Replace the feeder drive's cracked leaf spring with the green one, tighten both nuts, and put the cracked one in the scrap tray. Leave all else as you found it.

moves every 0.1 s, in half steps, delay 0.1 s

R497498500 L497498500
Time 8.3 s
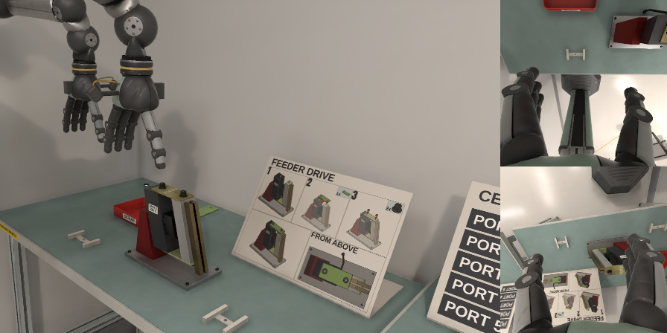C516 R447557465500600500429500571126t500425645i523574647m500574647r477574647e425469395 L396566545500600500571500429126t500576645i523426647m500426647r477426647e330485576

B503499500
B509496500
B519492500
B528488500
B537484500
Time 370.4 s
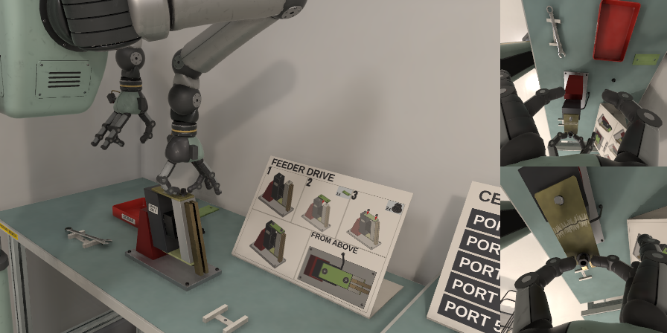C516 R464595515501600500583499556021t500480629i523588640m500518631r477588640e513478485 L421576561501600500565499576053t500536633i523397629m500465635r477397629e374470606

R498498499500502500500i500509493r500510492
R498498499500522500500r500507494
R500496497500546500500
R500498497501570498500r500503498
R497500498501590498500i500501499
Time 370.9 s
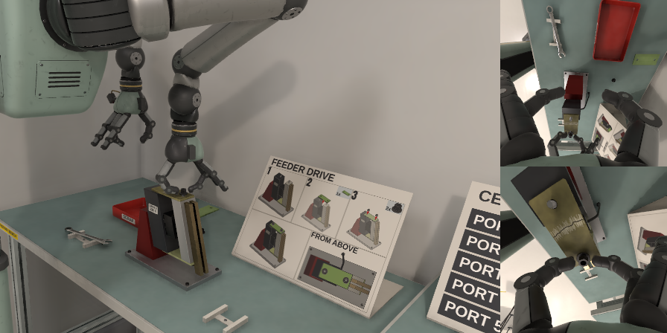C516 R464595515501600500591500541023t500479629i523602630m500519631r477601630e513478484 L421576561501600500565499576053t500536633i523397629m500465635r477397629e374470606

R497500498500598500500e506514495
R498498499502602501500
R500498497503602500500
R498500496500602500500
R500500497500602500500e504512495
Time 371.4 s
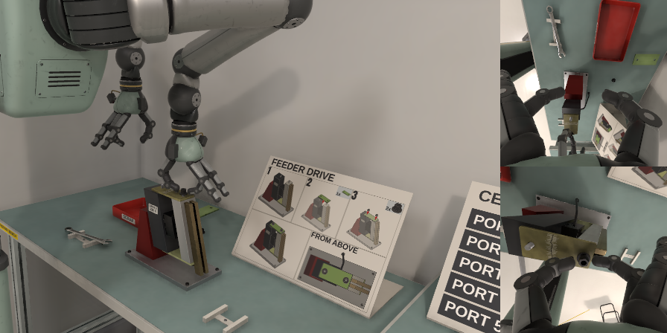C516 R463595515501600500588499453023t500479629i523602629m500519631r477603629e515483482 L421576561501600500565499576053t500536633i523397629m500465635r477397629e374470606

R497500498501602498500
R497498498501602498500
R498498499500602500500
R500500500500602500500
R498500499501602498500e504512495
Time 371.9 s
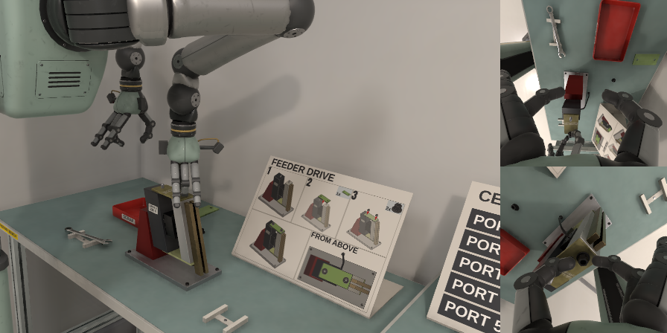C516 R463595515501600500513499401023t500479629i523602629m500519631r477603629e516487481 L421576561501600500565499576053t500536633i523397629m500465635r477397629e374470606

R500498497503602500500 Le503502500
R500498497502600501500
R498498499500602500500
R497502498500600500500
R498498499501584498500
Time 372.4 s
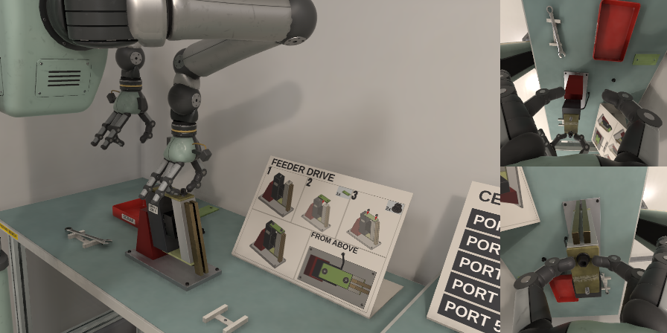C516 R463595515500600500426500433023t500479629i523602629m500519631r477603629e517491479 L421576561501600500565499576053t500536633i523397629m500465635r477397629e374470606

R498500499500562500500
R498500499500536500500
hold
hold
Rt500502500m500498500
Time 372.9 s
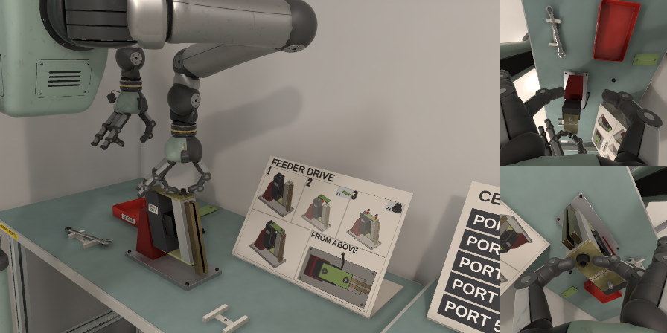C516 R463595515501600500403501476023t500479629i523602629m500519631r477603629e518493479 L421576561501600500565499576053t500536633i523397629m500465635r477397629e374470606

Rt500505500m500495500
Rm500495500
Rt500504500m500495500
Rt500504500m500496500
Rt500501498i500499501m500495497r500499501
Rt500506495i500495504m500489493r500496503
Rt500509493i500494505m500483489r500494505
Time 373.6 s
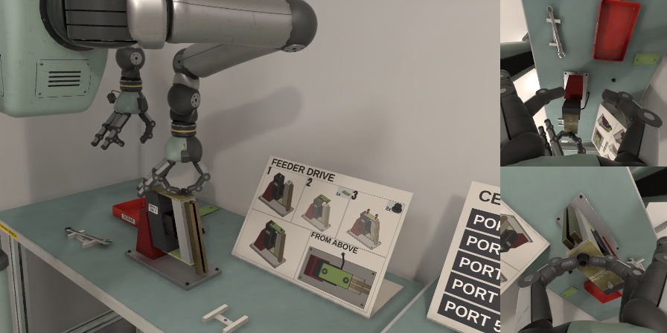C516 R463595515501600500403501476014t500483630i523602629m500515631r477603629e518493479 L421576561501600500565499576053t500536633i523397629m500465635r477397629e374470606

R498498499500498500500t500509494i500494505m500485491r500494505
R501498498500480500500t500510494i500494505m500484491r500494505
R501498498500456500500t500510495i500494505m500485492r500494505e499488502
R500498497500428500500t500509495i500493505r500493505
R500500497500408500500i500493504m500485492r500493505
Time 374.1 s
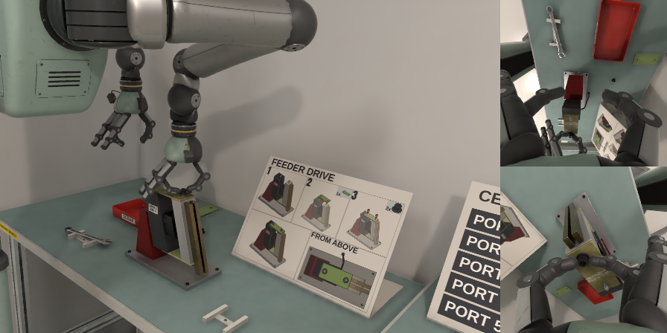C516 R463595515501600500408500461014t500483629i523594636m500515631r477595636e518492479 L421576561501600500565499576053t500536633i523397629m500465635r477397629e374471606

R501500498500400500500t500508495i500493504m500486492r500496503
R501500498500398500500i500493504m500487493r500496502e497482508
R501500498498396499500t500507496i500493504r500499501
R501500498498398499500i500493504
R501500498500398500500r500498501
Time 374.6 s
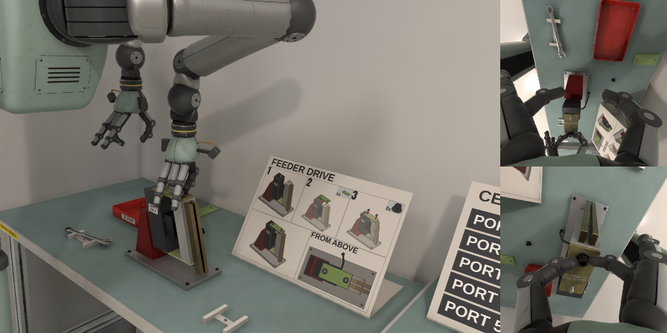C516 R463595515501600500475500403014t500483629i523584642m500515631r477587641e517488481 L422576561501600500565499576053t500536633i523397629m500465635r477397629e375470606

R501500498500400500500r500499500
R501500498500398500500e494484505
R500500500500396500500r500498501
R500500500500398500500r500495502
R498500499500400500500
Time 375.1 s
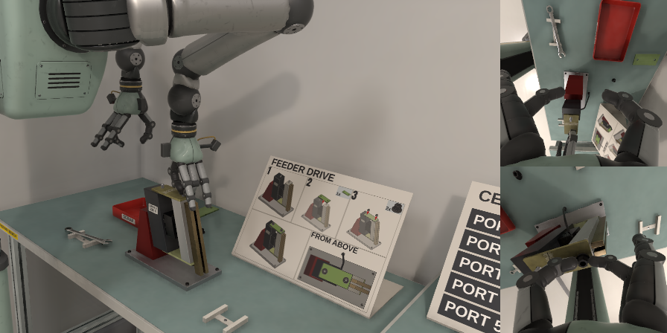C516 R464595515501600500566499425014t500482629i523579645m500514631r477586641e516484482 L421577561501600500565499576053t500536633i523397629m500465635r477397629e374471606

R498500499500398500500e491482511
R498500499498398499500t500508496r500496502
R498498499498400499500
R498496499499400502500
R498496499499414502500
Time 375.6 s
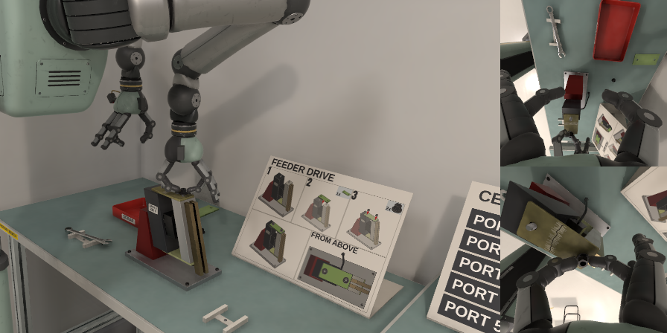C516 R464595515501600500600499509014t500482629i523579645m500515631r477579644e514480484 L421576561501600500565499576053t500536633i523397629m500465635r477397629e375470606

R498494499500436500500
R498494499500464500500
R497496498500488500500
Rt500507496m500488494
hold
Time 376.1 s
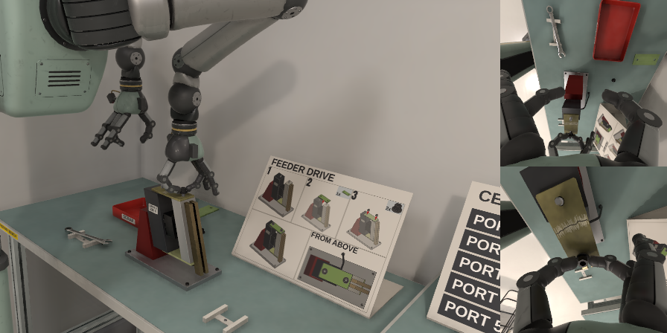C516 R463594515501600500583500556014t500483629i523579645m500514631r477578645e513478484 L421576561501600500565499576053t500536633i523397629m500465635r477397629e374470606

Rm500489494
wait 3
R498494499
R498490499e497486500
R497486498
R498482499
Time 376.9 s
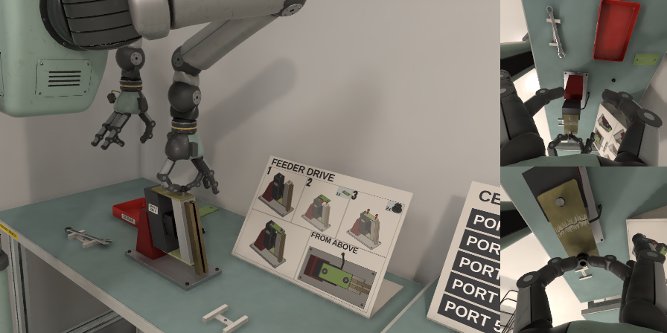C516 R463593516501600500583499556014t500483629i523579645m500514631r477578645e513477485 L421576561501600500565499576053t500536633i523397629m500465635r477397629e374470606

R498482499
R500488497
R500496497
hold
hold
hold
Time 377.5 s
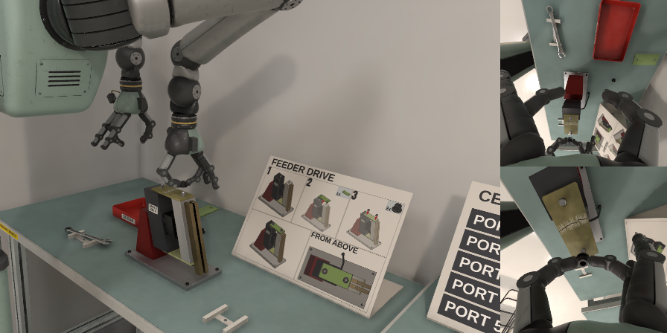C516 R463590516501600500583499556014t500483629i523579645m500514631r477578645e513474484 L421576561501600500565499576053t500536633i523397629m500465635r477397629e374470606

R501496496500502500500 L501498493t500503504m500497504
R505494491500506500500 L503498490
R511490486500514500500 L511496483
R516486482500520500500 L517496478
R524482476500526500500 L524498473
R529478472500532500500 L527500468500502503500
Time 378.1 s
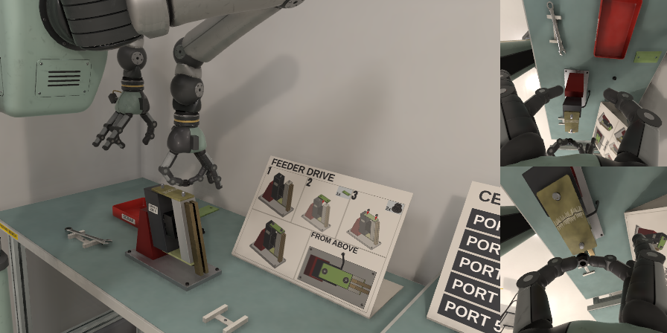C516 R466588513500600500588500548014t500483629i523579645m500514631r477578645e514473480 L424576558501600500565499576060t500539637i523397629m500462638r477397629e379470605

R530480471500534500500 L529500466
R529482472502536501500 L529500466
R528486474500536500500 L527502465
R526492472500534500500e516510449 L524502466
R525494471500536500500e520522445 L524504466e543500478
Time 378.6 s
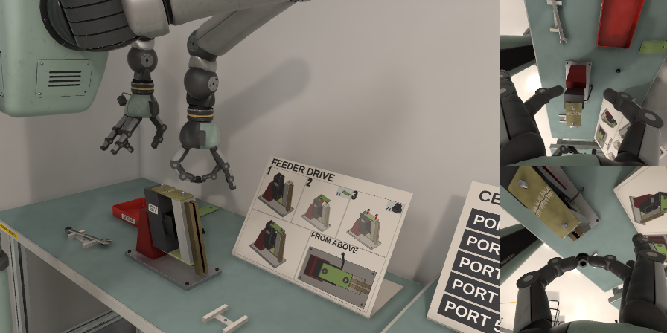C516 R474584506500600500598500518014t500483629i523579645m500514631r477578645e519470466 L432576550500600500566500575059t500539637i523397629m500462639r477397629e392471600

R525496474500536500500 L527506465
R528496474498534499500 L527506468
R527496475500534497500 L525508468
R524494476501534498500 L522510469
R523494477500536500500 L521512466
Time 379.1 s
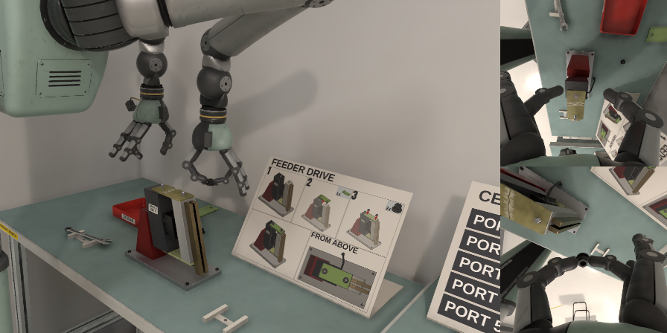C516 R482583499500600500599500484014t500483629i523579645m500514631r477578645e523473452 L439578541499600500566500575059t500539637i523397629m500462639r477397629e403472594

R522494479500536500500 L523510467
R523496480500534500500 L523508470
R520496480500534500500 L520512470
R519496482498536499500 L522516469
R516498482498536499500 L522518469
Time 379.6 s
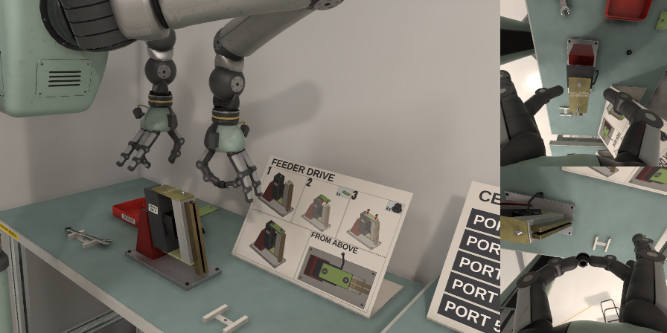C516 R489582493500600500588500453014t500483629i523579645m500514631r477578645e524475440 L446582532499600500566500575059t500539637i523397629m500462639r477397629e413475587

R517498485500534500500 L522516472e529512472
R515498487500534500500 L522516472
R514498488500534500500 L519516472
R512498491501530498500e498500483 L516516477
R508498493501522498500 L512516484
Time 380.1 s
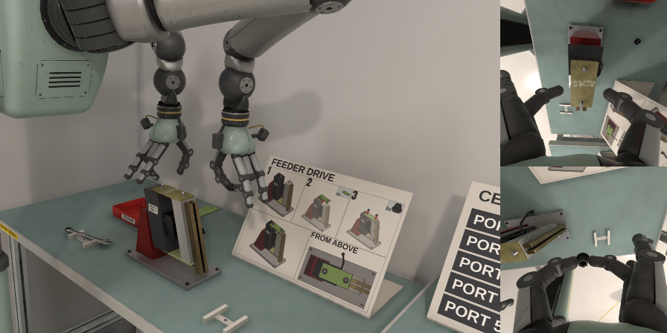C516 R494582489500600500568500427014t500483629i523579645m500514631r477578645e524477432 L453587524499600500566500575059t500539637i523397629m500462639r477397629e421479580

R502498497500516500500 L507510491
R501498498498510499500 L503504492
hold
R497500500500500500500
hold
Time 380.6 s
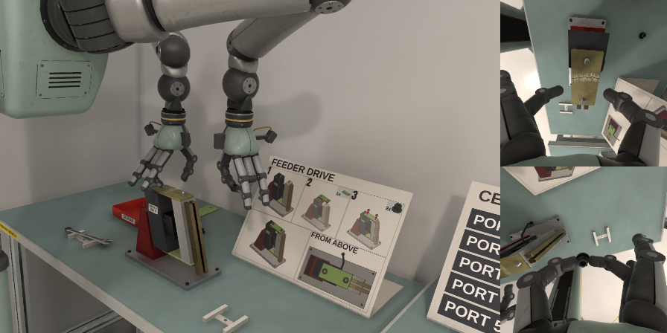C516 R496582488501600500557500418014t500483629i523579645m500514631r477578645e524477430 L456589521500600500566500575059t500539637i523397629m500462639r477397629e424482577

hold
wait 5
R494496501 L496500502
hold
R496498502 L496498502
hold
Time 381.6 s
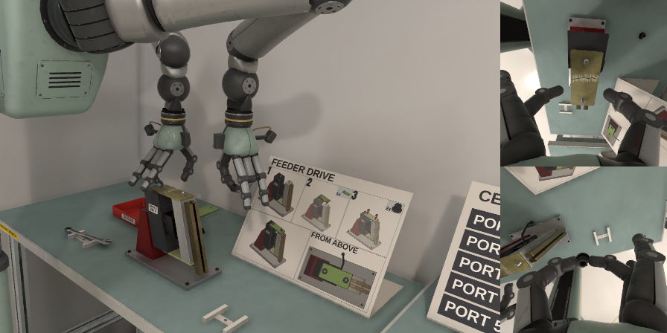C516 R495582488500600500558500418014t500483629i523579645m500514631r477578645e524477430 L456589522500600500566500575059t500539637i523397629m500462639r477397629e424482577

hold
hold
L497502500
L497506500
L497510500
L497510500
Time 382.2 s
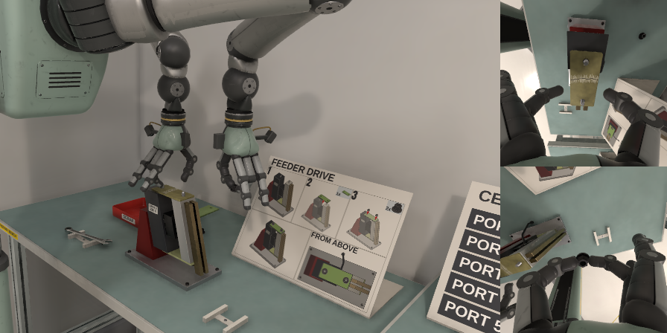C516 R495582489500600500558500418014t500483629i523579645m500514631r477578645e524477430 L456590522500600500566500575059t500539637i523397629m500462639r477397629e424482577

L496510499
L496510499
L497510500
L497512500
L497512500
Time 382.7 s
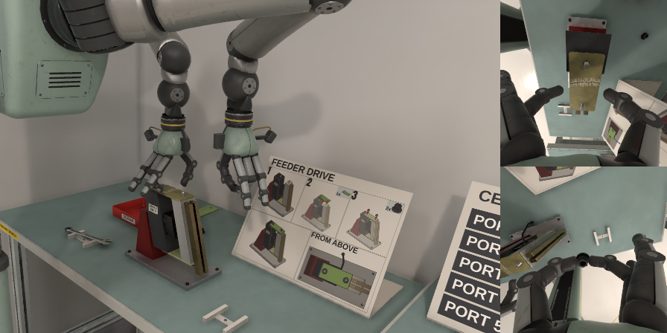C516 R495582489500600500558500418014t500483629i523579645m500514631r477578645e524477430 L455593522500600500566500575059t500539637i523397629m500462639r477397629e424485577

L498510499
L498508499
L497510500
L497510500
L496510499
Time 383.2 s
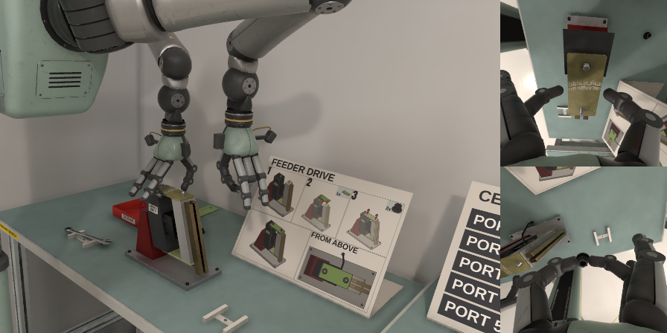C516 R495582489500600500558500418014t500483629i523579645m500514631r477578645e524477430 L456596522500600500566500575059t500539637i523397629m500462639r477397629e425487577

L496510499
L497508500
L497506500
hold
L497500500
